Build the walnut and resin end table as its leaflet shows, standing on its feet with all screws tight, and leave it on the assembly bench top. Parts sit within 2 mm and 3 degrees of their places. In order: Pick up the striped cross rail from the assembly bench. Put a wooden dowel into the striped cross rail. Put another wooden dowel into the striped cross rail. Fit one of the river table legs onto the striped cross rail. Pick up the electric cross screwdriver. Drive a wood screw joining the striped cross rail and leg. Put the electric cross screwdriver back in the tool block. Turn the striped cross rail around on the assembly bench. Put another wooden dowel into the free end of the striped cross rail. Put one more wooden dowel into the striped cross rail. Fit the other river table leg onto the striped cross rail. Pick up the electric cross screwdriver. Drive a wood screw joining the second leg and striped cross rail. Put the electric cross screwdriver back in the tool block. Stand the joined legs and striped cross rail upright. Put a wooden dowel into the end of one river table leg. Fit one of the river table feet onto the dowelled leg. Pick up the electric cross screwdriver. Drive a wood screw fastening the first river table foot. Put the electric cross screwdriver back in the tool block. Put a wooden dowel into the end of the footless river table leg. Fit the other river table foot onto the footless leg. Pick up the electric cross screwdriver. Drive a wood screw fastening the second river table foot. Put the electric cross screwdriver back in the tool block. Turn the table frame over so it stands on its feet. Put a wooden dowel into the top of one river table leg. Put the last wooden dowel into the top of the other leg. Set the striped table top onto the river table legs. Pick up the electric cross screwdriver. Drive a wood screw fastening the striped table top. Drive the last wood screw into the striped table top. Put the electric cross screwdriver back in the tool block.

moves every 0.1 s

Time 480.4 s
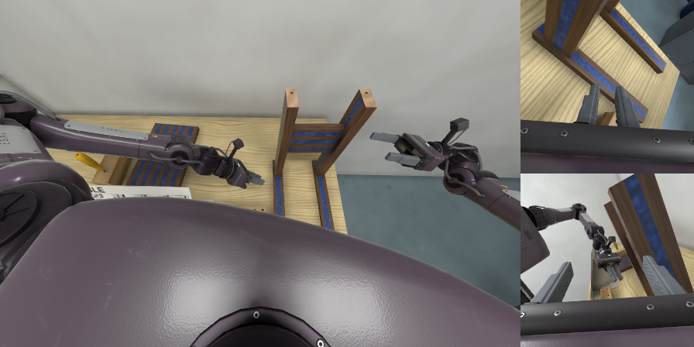C565 R580597317401491514509542590090e629560230 L500647311569572502547458423020e388556299

R480483475472505494500 L482509473490484522500
R477484471469506492500 L480505470491482524500
R477484469468506491500 L477502467491480525500
R481488470470506490500 L475499467492481525500
R486492473473507489500 L475497469493482524500
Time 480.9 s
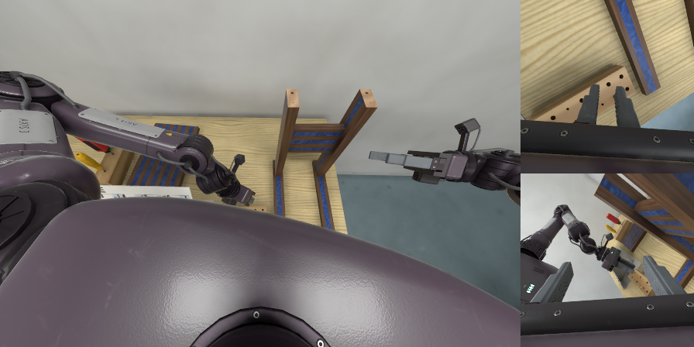C565 R569588302404516524527581552090e628548205 L489649294530595505584476452020e400556311

R491495474474508487500 L477501472494483522500
R496497471472510482500 L479508474494484520500
R500499470472511480500 L484514480496488515500
R502501471474511480500 L492517489498494507500
R503501476479509483500 L497516496
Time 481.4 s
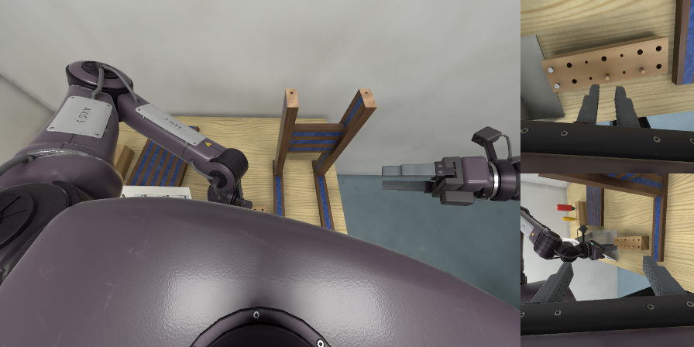C565 R567587287421557524559581500090e623548192 L480654284500600501597500475020e422561322

R503500482483506487500 L498512498
R502500489489504492500 L499506499
R500500496 L500502499
L500501499
R499499499500499500500
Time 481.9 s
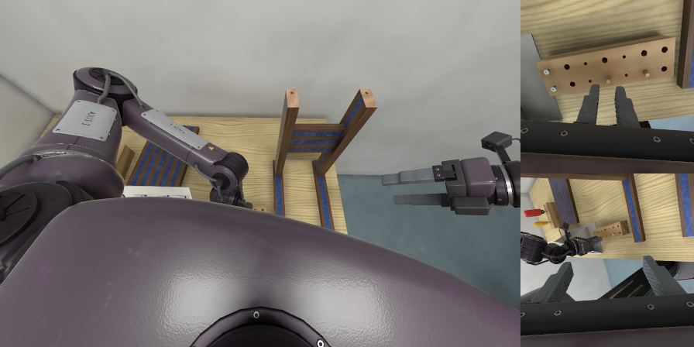C565 R569588281431570518568571482090e623547192 L480658283500600500597500475020e422563322

hold
hold
hold
hold
R498500500
hold
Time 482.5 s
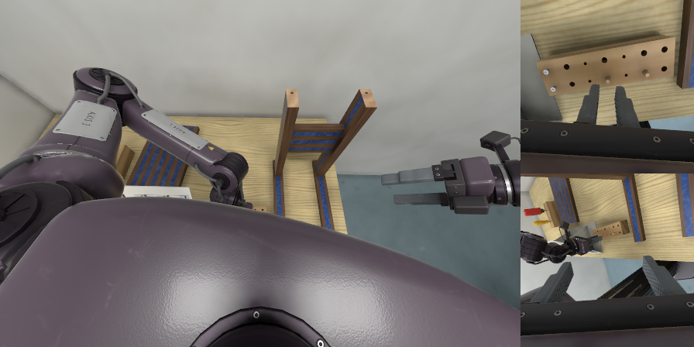C565 R569588282431570518568571483090e624547193 L480658283500600500597500475020e422563322

R498500500
hold
hold
L499505499
L500511499
L500515499
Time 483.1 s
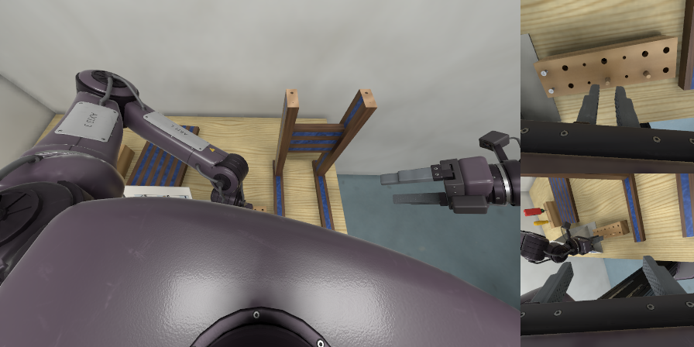C565 R569588282431570518568571483090e624547193 L480660283500600500597500475020e422565322

L499516500
L499515500
L499513500500500500500
L499511499
L499507499
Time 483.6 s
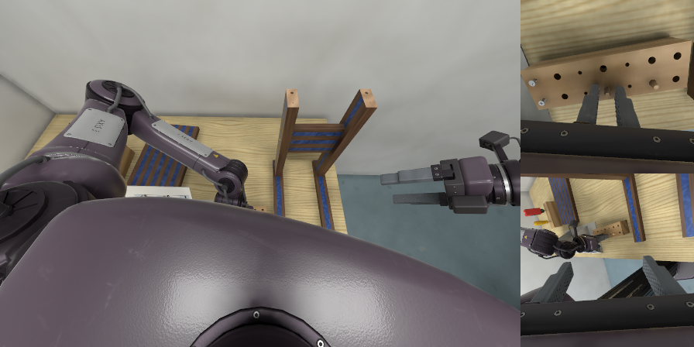C565 R569588282431570518568571483090e624547193 L480668283500600500597500475020e422569320

L499504499
hold
hold
L499499500500500500480
hold
hold
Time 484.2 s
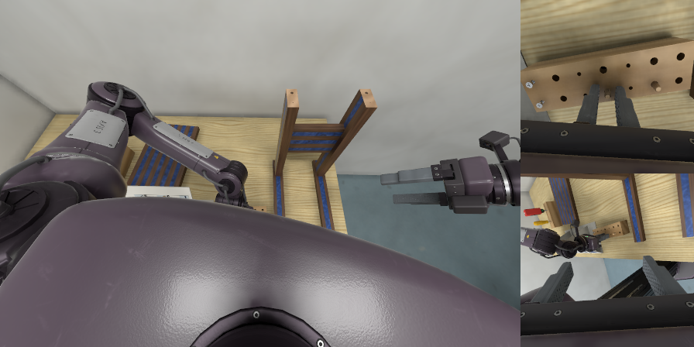C565 R569588282431570518568571483090e624547193 L480669283500600500597500475018e422569320

hold
hold
hold
hold
L499498499
L499496499
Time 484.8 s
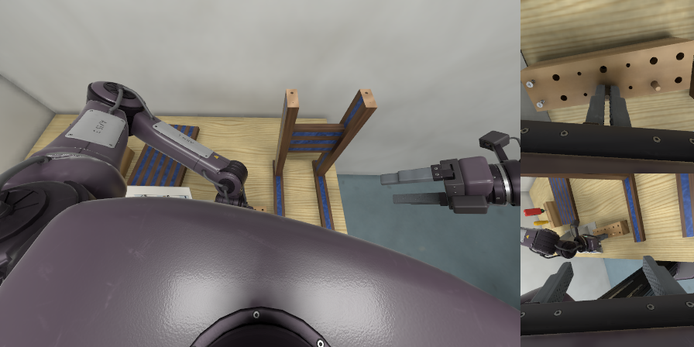C565 R569588282431570518568571483090e624547193 L480669283500600500597500475006e422569320

L499495499
L499494499
L499492500
L499491500
L499491499
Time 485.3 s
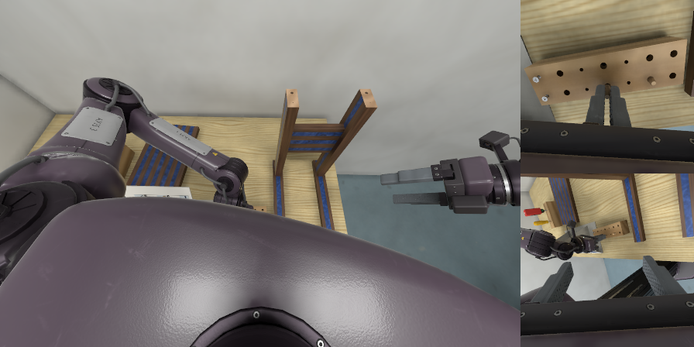C565 R569588282431570518568571483090e624547193 L480665283500600500597500475006e422568321

L499493500
L499496500
L499498499
hold
hold
L499482500
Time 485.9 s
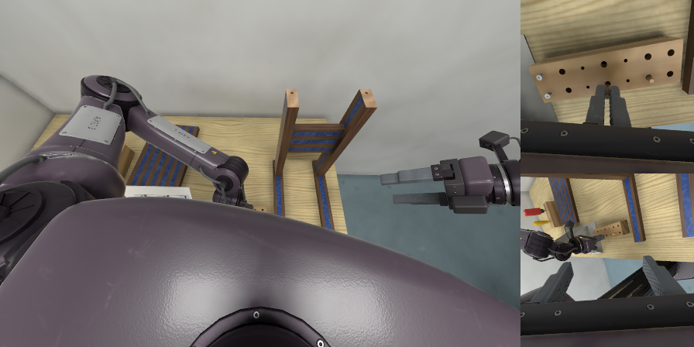C565 R569588282431570518568571483090e624547193 L480663283500600500597500475006e422567321

L500463501e502477506
L505454508e508460511
L511451516500500500500e512447510
Re500498502 L517451522e511444505
L521454526500500499500e510444499
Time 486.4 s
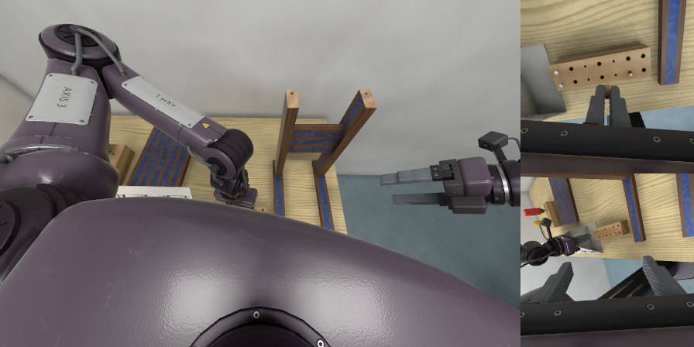C565 R569588282431570518568571483090e624547193 L485639290500600500597500475006e426545325

L523456529e507452495
L522455529e504455492
L521454529500500499500e502461490
L519455529e501464488
L516454529500500499500e501465486
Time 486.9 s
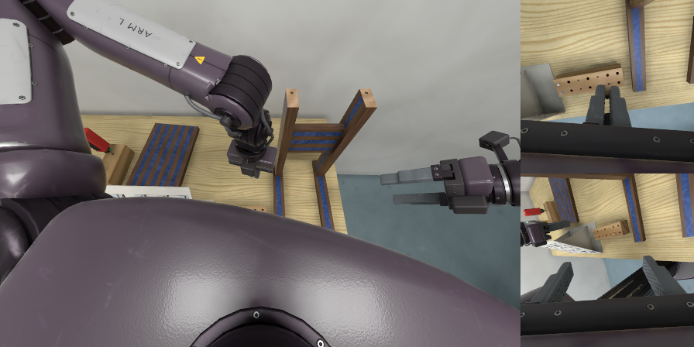C565 R568588282431570518568571483090e624547193 L497614306502600500597498475006e428520320

L515453529e501464484
L511453529e503466482
L508451528e504467480
L506450528e506469479
L505451528e510469478
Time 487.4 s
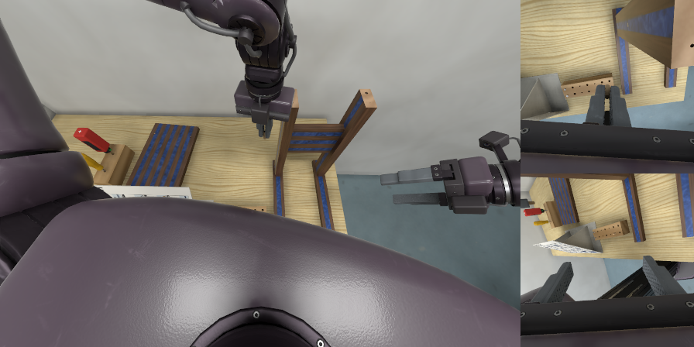C565 R568588282431570518568571483090e624547193 L503587322503600500597498475006e429501309

L508452529e518471478
L514454529500500501500e529475481
L523458528e543476481
L530464526500500502500e552481483
L530481522
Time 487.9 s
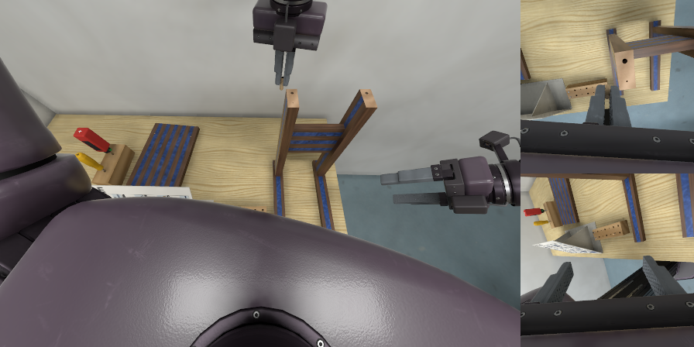C565 R569588282431570518568571483090e624547193 L514564338501600499597499475006e447487298

L525499517501500501500
L512512509
L501515503
R497499499500500500500 L497511499
L498507498
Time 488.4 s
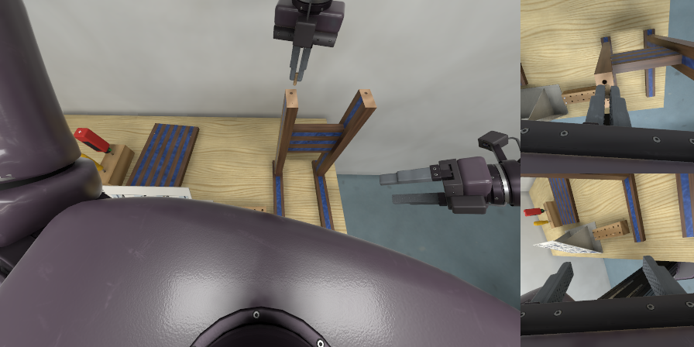C565 R568588282431570518568571482090e623547193 L521568343500600500597500475006e456490300

R499499499 L499504498
hold
hold
hold
hold
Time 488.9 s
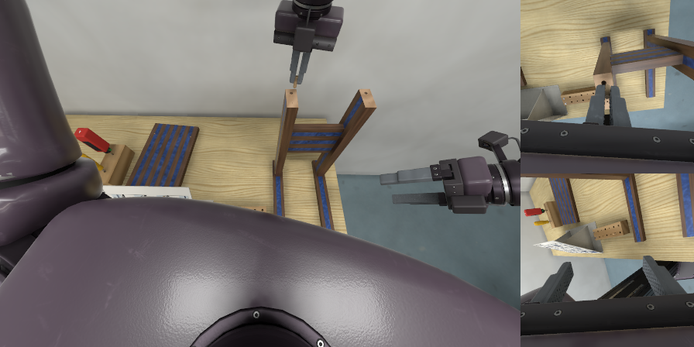C565 R568588282431570518568571482090e623547193 L521569343500600500597500475006e455491301

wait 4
L498500499
hold
hold
hold
L497501498
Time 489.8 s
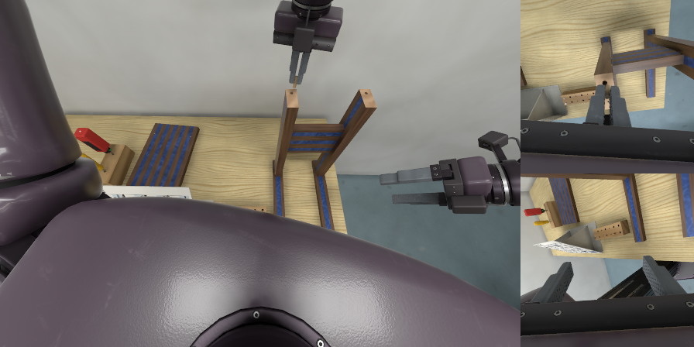C565 R568588282431570518568571482090e624547193 L521569343500600500597500475006e455491301

L495504498
L495505498
L497505499
L499505499
L499504499
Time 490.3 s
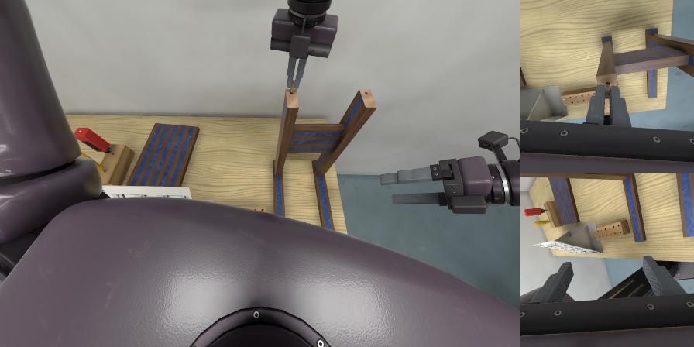C565 R568588282431570518568571482090e624547193 L520572343500600500597500475006e454492303

L499504499
L499504499
L498504499
L498503499
hold
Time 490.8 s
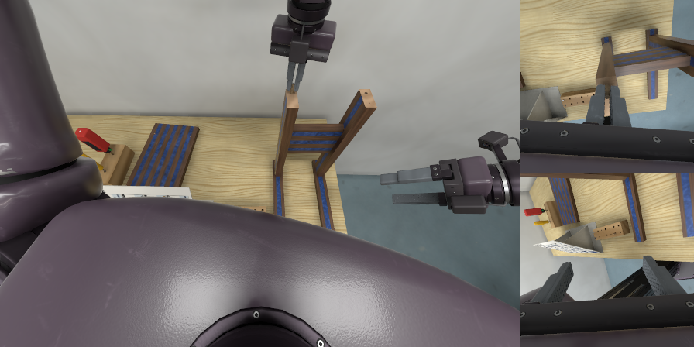C565 R568588282431570518568571482090e624547193 L520574343500600500597500475006e453492304

L498502499
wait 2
L498505499
L498507499
L498508499
L498508499
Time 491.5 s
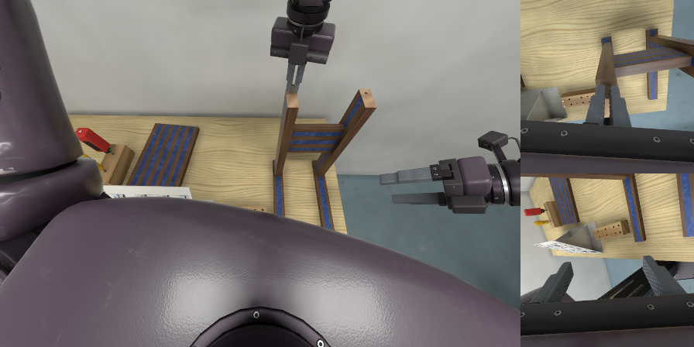C565 R568588282431570518568571482090e624547194 L520575343500600500597500475006e453493304

L498506499
L498504499500500500514
L498504499500500500508
hold
hold
hold
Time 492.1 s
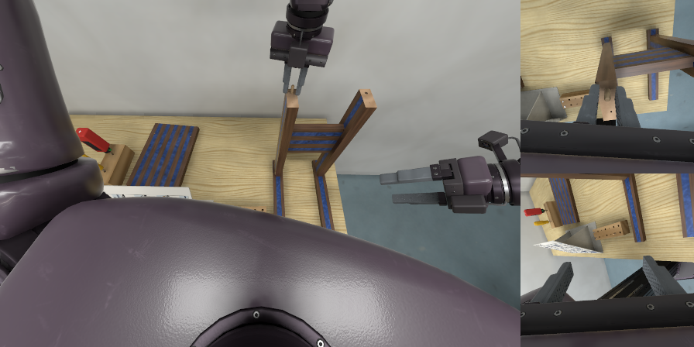C565 R568588282431570518568571482090e624547193 L520576343500600500597500475020e453493304

hold
L499497498
L499492499
L498486500
L498487499
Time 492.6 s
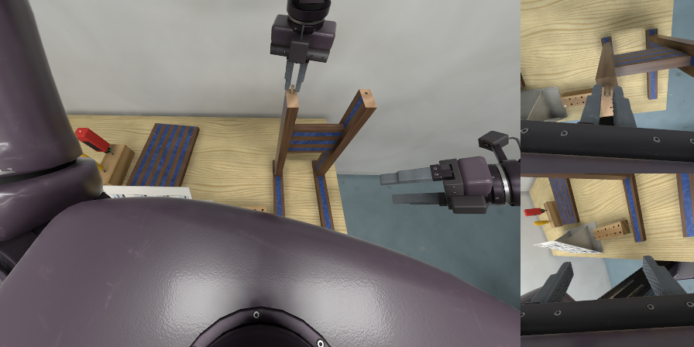C565 R568588282431570518568571482090e623547193 L520573343500600500597500475014e453492303

L499491499
hold
hold
L498500499
L498500499500500500486
hold
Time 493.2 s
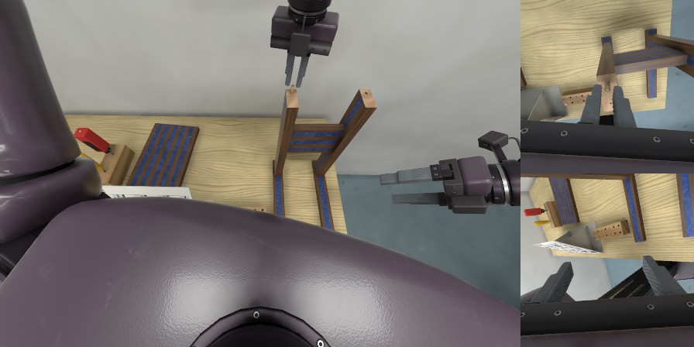C565 R568588282431570518568571482090e624547193 L520570343500600500597500475014e453491302

hold
hold
hold
hold
L499501499
L499506499
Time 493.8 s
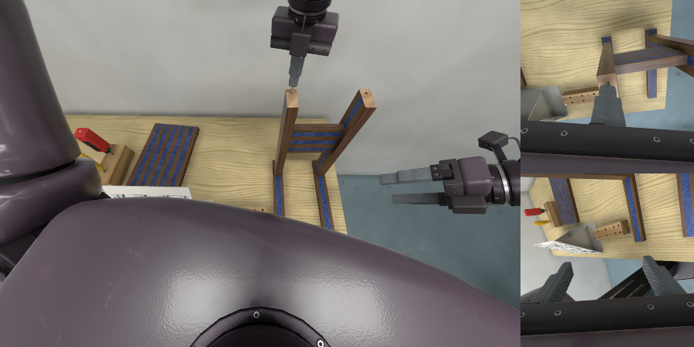C565 R568588282431570518568571482090e624547193 L520571343500600500597500475000e453491302

L498509499
L498511499
L498515499
L498517499
L498516499
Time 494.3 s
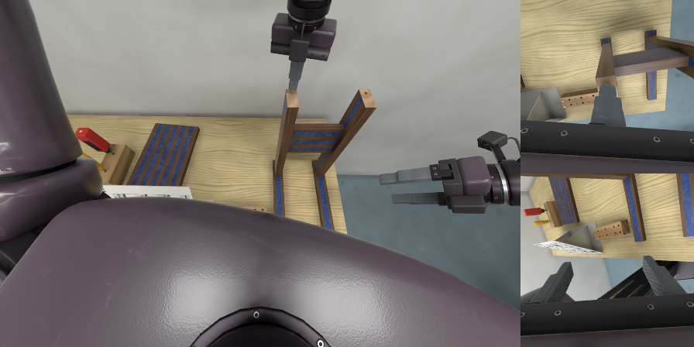C565 R568588282431570518568571482090e624547194 L520573343500600501597500475000e453493305

L498515499
hold
hold
R496517509499500497460 L497496499
R492535518498500493460 L494482498498500500500
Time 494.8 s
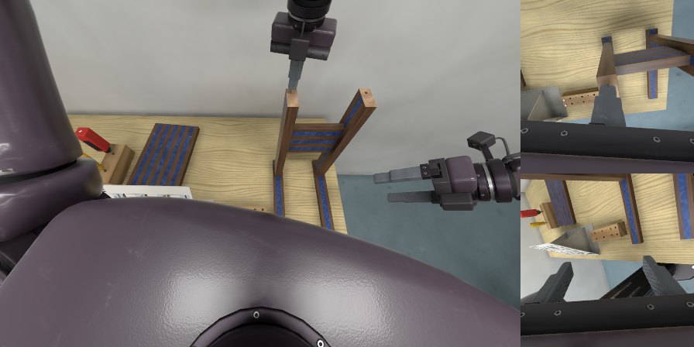C565 R567594285433572517570569482090e625547196 L520571343500600500597500475000e454492304

R488544523498500491460 L479484496498500494500e468494495
R484548523499500490500 L461498491497500488500
R472546520499500489500 L452514488497500486500
R460542516498501488500 L452525488496500486500
R453533509498501486500e501506566 L457532489496500486500
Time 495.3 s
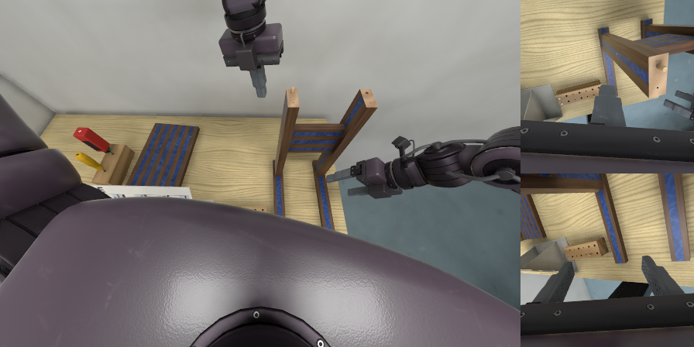C565 R554618295449585513582553479080e631549221 L499577338522597494594477475000e422498303

R448524502497500486460 L462534490496500486500
R445516497497500486460 L463536489496500486500e441550491
R443512493498501487462 L463537490496500487500e446558488
R445509492498500488500 L464537491497500487500e455555481
R447509491497500489500 L466536491497500488500e463550476
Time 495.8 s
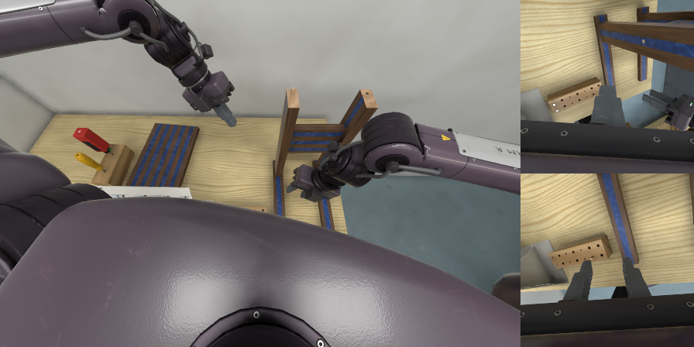C565 R524626293471595508592530477031e618552266 L480597333546588488585452478000e390526296

R448512489497500488500 L468537491497500488500e470546473
R449516487497500488500 L469539491496500487500e476540471
R454525484497500488500e420495546 L472537492497500488500e483531473
R460536481497500489500e419483534 L475534493497500489500
R472542483497500490500 L480527494498500491500
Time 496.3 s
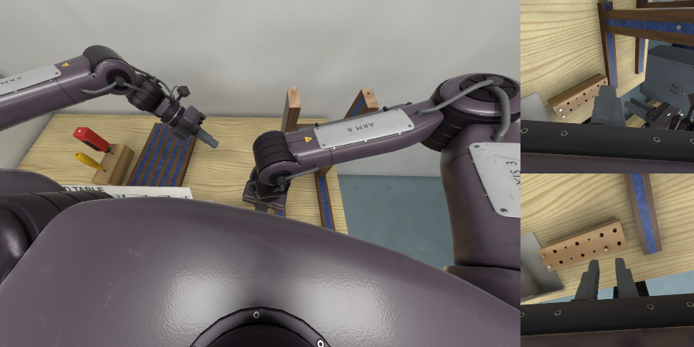C565 R500641286494600502597507475020e576549296 L464617329565574483572433481000e378545280

R482544486498500492500e444507509 L485521495499500494500
R491536490499500496500e464508503 L493512497499500497500
R498525496e485510500 L498504498
R501515498e499512499 L501500499500500500500
R501509499500499500500e501512499
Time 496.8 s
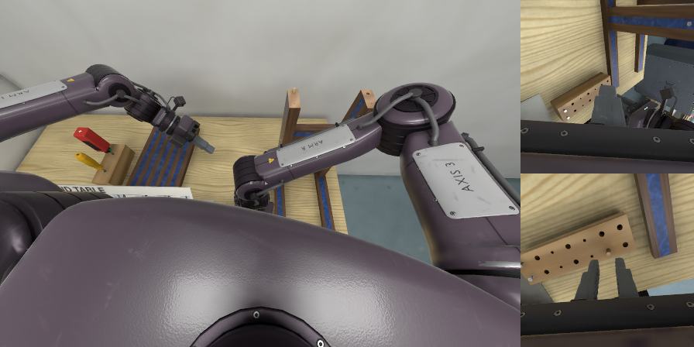C565 R496657283500600500597500475020e560555298 L461622329568571482569429482000e377547278

R500505499e501510499
R500502499500500500500e500506499
Re501500500
hold
hold
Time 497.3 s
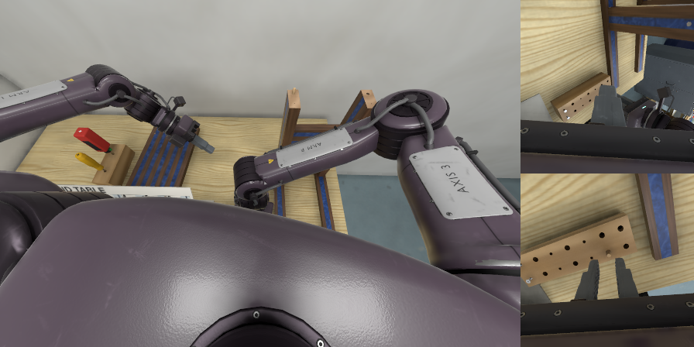C565 R496658283500600500597500475020e561557298 L461622329568571482569430482000e377547278

hold
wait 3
R502500499 L502499498
L503499498
hold
R501499498
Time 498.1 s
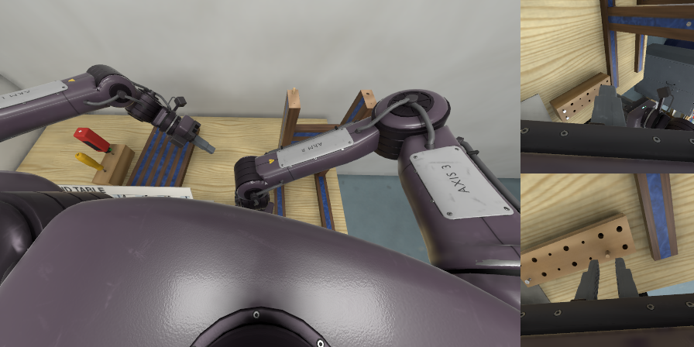C565 R496658283500600500597500475020e561557298 L462622328568571482569430482000e377547278

hold
hold
R500505499
R500511498 L501499499
R500515498
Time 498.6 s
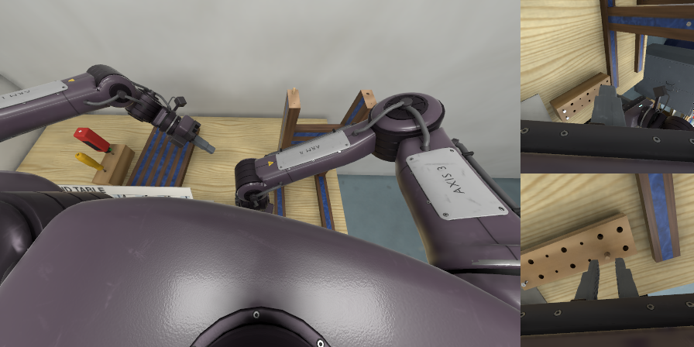C565 R496661283500600500597500475020e560558298 L462622328568571482569430482000e377547278

R500517498
R501516499
R501513498
R500511499
R500508499
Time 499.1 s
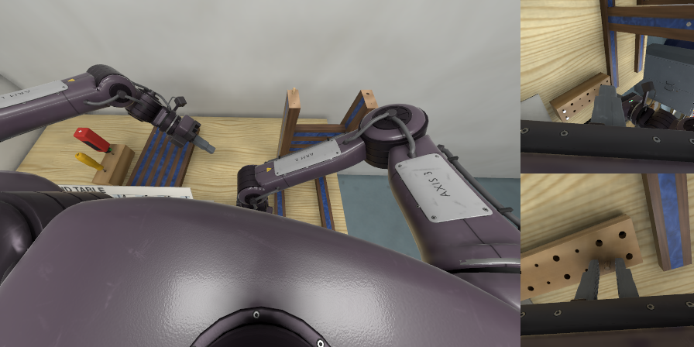C565 R496669283500600500597500475020e559563297 L462622328568571482569430482000e377547278

hold
hold
R501500499500500500480
R501500499
hold
